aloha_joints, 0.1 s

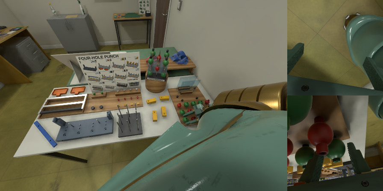R joints -48 28 39 101 118 -84 -72, 157 -442 821, 41 53 -74, -79 61 0, 45. L joints -47 53 -14 126 39 -71 62, 97 335 750, 0 0 -100, 0 -100 0, 110. Torso joints 387. Base. Head -38 51. Camera 109 -47 1418, 49 -39 -78, -62 -79 0
[-0.822, 0.926, -0.240, 2.194, 0.685, -1.233, 1.078, 1.00, -0.837, 0.482, 0.689, 1.770, 2.067, -1.462, -1.265, 0.41, 0.387, 0.000, 0.000, 0.000, -0.666, 0.892]

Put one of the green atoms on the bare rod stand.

[-0.821, 0.925, -0.240, 2.194, 0.685, -1.234, 1.078, 1.00, -0.823, 0.477, 0.676, 1.750, 2.055, -1.457, -1.279, 0.41, 0.387, 0.000, 0.000, 0.000, -0.664, 0.892]
